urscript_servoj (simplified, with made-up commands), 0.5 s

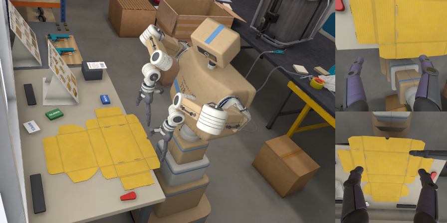R joints 122 -13 -96 77 -84 32 90, 347 11 1019, 0 0 -100, 0 100 0, 126, tips 0 -74 146, 0 74 147. L joints 121 25 -113 134 -60 3 -73, 317 156 930, 14 -14 -98, 0 -99 14, 126, tips 0 75 146, 0 -74 147. Torso joints 467. Base. Camera 878 969 1942, -45 -64 -62, -89 41 21
right: servoj([2.1372, -0.2201, -1.6831, 1.3430, -1.4640, 0.5585, 1.5637])
right: rq_move(0)
right: set_thumb([0.000, -0.074, 0.146])
right: set_index([0.000, 0.074, 0.147])
left: servoj([2.1195, 0.4420, -1.9651, 2.3380, -1.0456, 0.0511, -1.2712])
left: rq_move(0)
left: set_thumb([0.000, 0.075, 0.146])
left: set_index([0.000, -0.074, 0.147])
set_torso([0.467])
set_base([0.000, 0.000, 0.0000])

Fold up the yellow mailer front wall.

right: servoj([2.1372, -0.2251, -1.6870, 1.3341, -1.4634, 0.5611, 1.5591])
left: servoj([2.1185, 0.4452, -1.9670, 2.3362, -1.0453, 0.0505, -1.2764])
set_base([0.011, 0.013, -0.0056])
